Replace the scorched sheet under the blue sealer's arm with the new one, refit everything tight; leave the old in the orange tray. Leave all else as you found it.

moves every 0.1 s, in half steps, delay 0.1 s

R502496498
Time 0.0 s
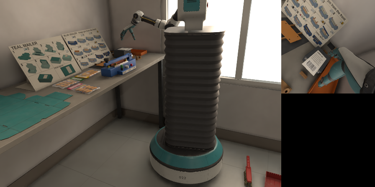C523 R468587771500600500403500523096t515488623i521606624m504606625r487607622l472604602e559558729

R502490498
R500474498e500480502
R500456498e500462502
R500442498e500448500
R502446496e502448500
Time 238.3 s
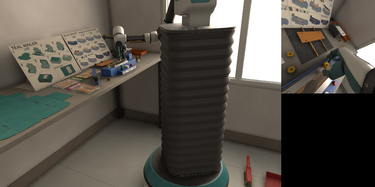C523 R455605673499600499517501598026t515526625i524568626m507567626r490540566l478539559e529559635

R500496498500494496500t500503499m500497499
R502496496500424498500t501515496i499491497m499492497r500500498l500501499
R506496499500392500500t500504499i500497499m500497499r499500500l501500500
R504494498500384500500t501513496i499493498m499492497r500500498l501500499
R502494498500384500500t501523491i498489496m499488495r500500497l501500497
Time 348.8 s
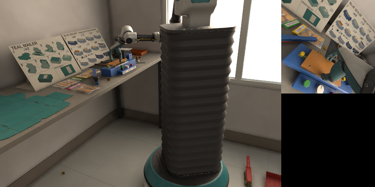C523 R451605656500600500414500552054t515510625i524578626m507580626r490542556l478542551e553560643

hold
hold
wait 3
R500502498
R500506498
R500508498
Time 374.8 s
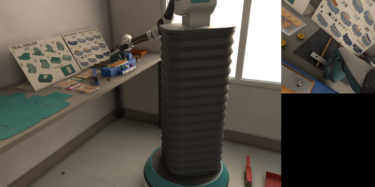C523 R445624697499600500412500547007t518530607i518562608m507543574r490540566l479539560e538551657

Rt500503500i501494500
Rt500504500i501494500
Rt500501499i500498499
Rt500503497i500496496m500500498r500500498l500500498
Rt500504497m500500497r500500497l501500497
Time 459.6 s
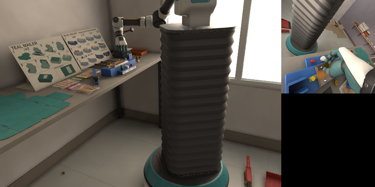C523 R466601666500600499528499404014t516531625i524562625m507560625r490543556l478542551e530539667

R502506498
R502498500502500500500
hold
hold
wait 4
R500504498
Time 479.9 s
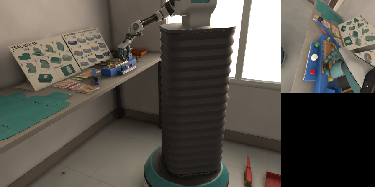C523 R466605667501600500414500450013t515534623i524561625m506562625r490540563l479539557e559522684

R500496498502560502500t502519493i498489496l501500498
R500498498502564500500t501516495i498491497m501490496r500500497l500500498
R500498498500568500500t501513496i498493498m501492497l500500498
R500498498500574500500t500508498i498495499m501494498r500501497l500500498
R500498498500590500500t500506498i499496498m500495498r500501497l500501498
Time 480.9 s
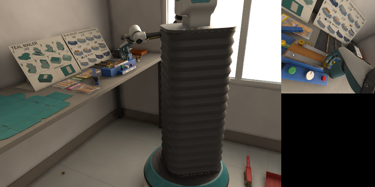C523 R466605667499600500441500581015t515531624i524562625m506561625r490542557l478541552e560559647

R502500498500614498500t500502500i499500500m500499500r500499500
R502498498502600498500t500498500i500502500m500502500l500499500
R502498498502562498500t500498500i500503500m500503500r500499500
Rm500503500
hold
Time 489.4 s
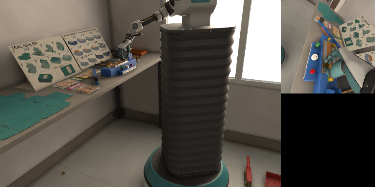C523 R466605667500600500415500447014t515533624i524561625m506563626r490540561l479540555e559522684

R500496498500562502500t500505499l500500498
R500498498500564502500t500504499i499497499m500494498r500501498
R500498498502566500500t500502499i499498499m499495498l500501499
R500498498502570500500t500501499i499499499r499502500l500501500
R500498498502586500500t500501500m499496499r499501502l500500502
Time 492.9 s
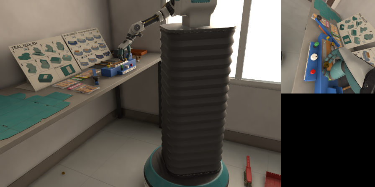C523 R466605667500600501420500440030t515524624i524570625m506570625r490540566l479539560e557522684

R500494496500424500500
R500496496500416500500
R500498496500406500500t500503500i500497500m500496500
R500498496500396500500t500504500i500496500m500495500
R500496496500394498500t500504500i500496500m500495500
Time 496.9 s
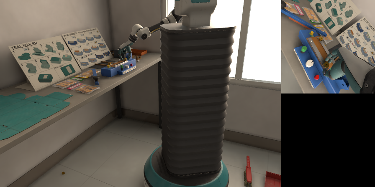C523 R467605667501600500400501495029t515525624i523569625m506569625r490541563l478540557e566532678

R500496498500438500500r500500502l501500501
R498496498500440500500
R498496498498440500500
R498496498498438500500l500499501
R498496496500432500500
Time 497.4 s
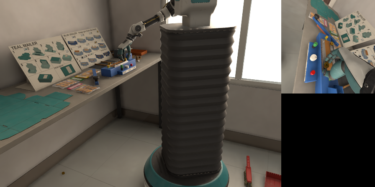C523 R466605667500600500420500440029t515524624i523569625m506569625r490541566l479540559e556522684

R501496494500428500500
R500496496498420500500
R500496496498410500500
R500496496500400500500t500502500i500499500
R500498496502392498500t502518496i499491498m500492498r500500498l501501499
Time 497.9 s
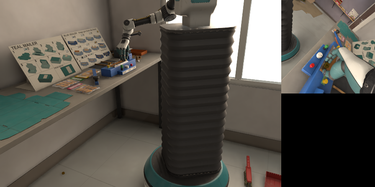C523 R466605667499600499476499403029t515524624i523569625m506569625r490541566l478539560e542535675

R500496496500420498500t500504500i500495500m500496500r500499500l501500500
R500496496500500498500t500502501m500496501
R502498496502570498500t499502500m500500501r500500501
R506498501502602498500t502523492i499491497m499491496r500501498l500500498
R506496499500602500500t505539480i498482492m499483490r500500497
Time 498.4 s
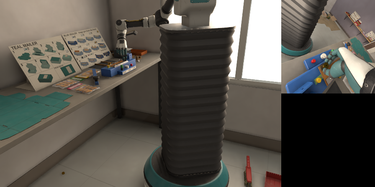C523 R466605667500600500487500401019t515530624i523564625m506564625r490540566l479539560e543534676

R502496496500592500500t505535482i498484493m499484492r500500497l501500497
R500498496500582500500t504530486i497484494m500484493r500500497l501501497
R500502498500576500500t505522490i498490497m500486494r500500497
R500502500500570502500t505518492i498493498m500488495r500500497l500500498
R500502500500564502500t504513495i499495499m499490497r500500497l500500498
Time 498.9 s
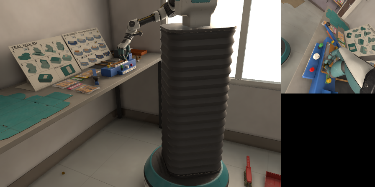C523 R466605666500600500424500435004t513541621i524557623m506562624r490540561l479540555e556521685

R500504500500560500500t503507498i499499500m499493498l500500498
R500504500502560500500t503502500i499501501m500496499r500501497l500501498
R500504500502564500500t502499501i500503501m500498499l500501498
R500504500502566500500t502497501i500503501m500499500
R500504500500568500500t501495501i500504501r500502499l500501499
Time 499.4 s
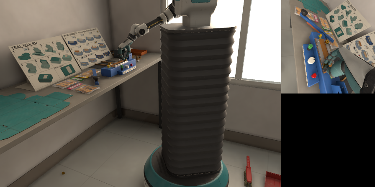C523 R466604666500600500402500482005t514540622i523558624m506562625r490541558l479541552e565529680

R500504498500578500500t501494502i500504501m500501500r500501501l500500501
R502504498502596500500t501493502r500501502l500500502
R502504498502610500500t501495502m501500500
R502504498502618500500t501499501i500497500m500497500
R500504496502618500500t501501500i500496499m500496499
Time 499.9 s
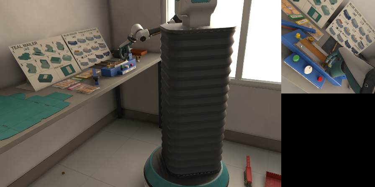C523 R466604667500600500416500555009t515539622i523563625m506562625r490542559l478541554e566551658

R498506496502618500500t501502500r499500499l500500499
R498506496502618498500t501501500r499500500l501500500
R498506498500618498500t501496501i500501500m500502500r500500502l500500502
R498504498502592498500t501491502i500504501m500505501r501497504l501497503
R500504498502550500500t501489502i500505501m500506501r500498504l501498504
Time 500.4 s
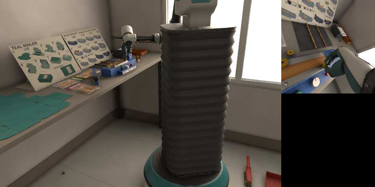C523 R466604667500600499500501600007t514538622i524561625m506560624r490542560l478541555e545563636

R502504498502518500500t502488502r500498504
R502504496t502487503r500500502l500500502
Rt503486503i500501500r500500502
Rt502486504l500500501
R499506494t502485504r500500502l500500501
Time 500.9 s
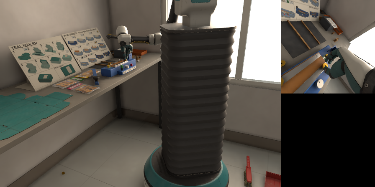C523 R467604667500600500514500599016t515534622i524565626m506566625r490540565l479539558e543563635

R498508496502492500500t502484502i500504500m500504501
R498500500502456500500t500498499m500504500
R500498500500416500500t499503498
R504496500500392500500t498506499m500501500
R504494498500384502500
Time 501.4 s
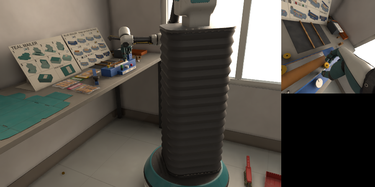C523 R466606667501600500486500599034t516520625i524569626m506569625r490540566l479539559e550562638

R502494498500384502500t499502500
R498496496500384502500t500501500
R498496496500384502500
R498494496498388502500
R498494496498402502500
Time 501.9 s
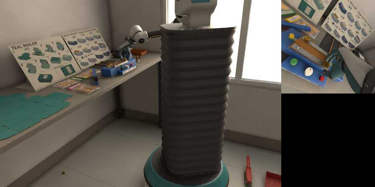C523 R467606667501600501406500534031t515524625i524569626m506569625r490540566l479539559e569541670

R498494498498416502500
R498496498498426502500
R498496498500432500500
R498496498500436500500
R498494500500438500500
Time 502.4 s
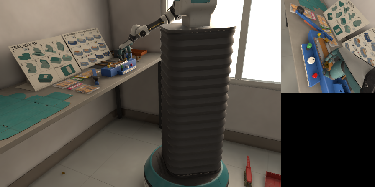C523 R466606667500600501406500466031t515524625i524569626m506569625r490540566l479539559e561525683

R498494500500438500500
R500496498500436500500
R498496496498432500500
R498494496498428500500
R498494496498418500500
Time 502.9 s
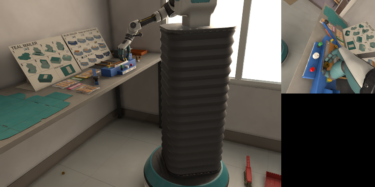C523 R466606667499600500438500422030t515524625i524570626m506569625r490540566l479539559e551526682

R500496496500408500500
R500498496500398498500t500506499i500497499m500498499
R500498496502390498500t502521494i499489497m500490496r500501498l500501499
R501496494500434498500t500505500i500495500m500495500r500501500l500500501
R500496496500518498500t500498501m500497501
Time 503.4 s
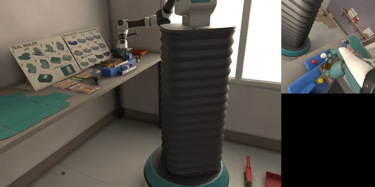C523 R466606667499600499515499401017t516531623i523563624m506564623r490540565l478539559e532540668

R502498498502580498500i500504501m500502502
R506498501502602498500t501519494i499493498m500493497r500500499l501501499
R506496499500600500500t504538483i498482493m499483492r500500497l501500497
R502496498500590500500t505541479i497479492m499481491
R500496496500580500500t505535483i498483494r500500497l501500497
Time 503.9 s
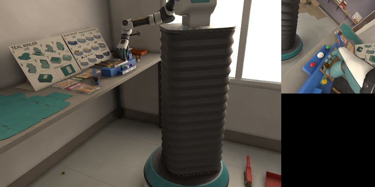C523 R466606667500600500452500412013t515534623i524561624m506563624r490541564l479539558e550528681

R498496496500574500500t504529487i498486495m500483492r500500497l501500497
R498496498502568502500t503525490i498488496m500487495
R500498496500564502500t503519493i498492497m500490496r500500497l500500498
R500498496500562502500t502514495i498495498m499492497r499500497l500500498
R498498498500562502500t502508498i499497499m500495498l500500498
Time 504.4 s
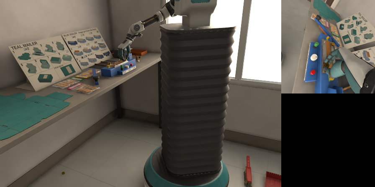C523 R466606667500600500411500454013t515534623i524561625m506563625r491540560l479539554e560524683

R498496498500564500500t501505499i499499500m500496499r500501497l500501498
R500496498502566500500m500495498r500501498
R500498498502568500500t501508498i499497499m500494498
R500498498502582500500r500501499l500501499
R498498498500600500500t501507498
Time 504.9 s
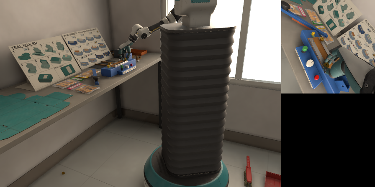C523 R466605667500600500400500509015t516533624i523562625m506564625r490541557l479540552e568538672

R500498500502612500500t501508498r500501499l500501499
R500498500502614500500t500509497i499495499m499493497r499501499l500501499
R500498500502616500500
R500498500502614498500t499506498i500497499m500496498
R500498500502614498500t500503500i500499500m500499500
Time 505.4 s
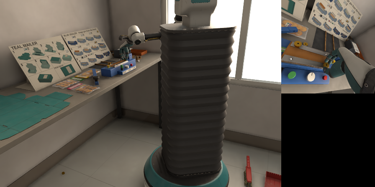C523 R466605667499600500451500587015t516532624i523562625m506562624r490542556l478542551e558560644

R500498498500608498500t501500500i500502500m501502501r501500500
R502498498500544498500t501498500i500504500m500504501
R502498498502458498500t501496500i500506500m500506501
R504498500502402500500t500493500i500506500m500507500r500499502l500500503
R502496500500386500500t499495500i500503500m500504500r500498506l500499503
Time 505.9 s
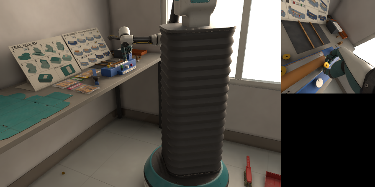C523 R466606667500600500489500599021t517529624i524566625m506566625r491542556l478542550e550563637

R500494498500384500500i500501500r499499505l501498506
R498494496500384500500t499499500l500499503
R499496494498382502500r500500502l501498504
R499496494498384502500r500500502
R500496496498396502500r500500502l501499503
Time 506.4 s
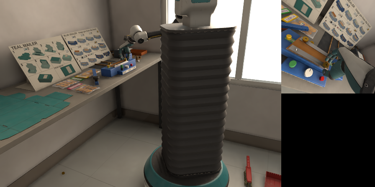C523 R466606667501600501407500538030t515524624i524569625m506570625r490541562l479539557e569542669

R498494496498412502500r500500502
R498494496498422500500r500500502
R498496496498428500500r500500502l500500501
R498496496498434500500
R498494498500438502500
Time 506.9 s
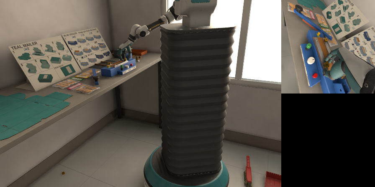C523 R466606667501600500405501468030t515524624i524569625m506570625r490541565l479539559e561525682

R498494498500440502500
R500494498500436500500
R498494496498430500500
R498494496498428500500
R498496496498420500500
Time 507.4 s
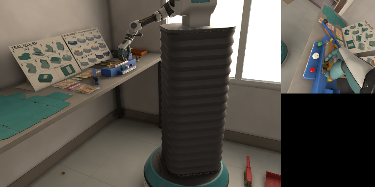C523 R466606667500600500436500423030t515524624i524569625m506570625r490541566l479539560e552526682

R500496496500410500500
R500496496500400500500t500505500i500496500m500495500
R500498498502392498500
R500496496500404498500t500502500i499500500m500499500
R501496494500442498500t501514496i499494498m500493497r500500499l500501499
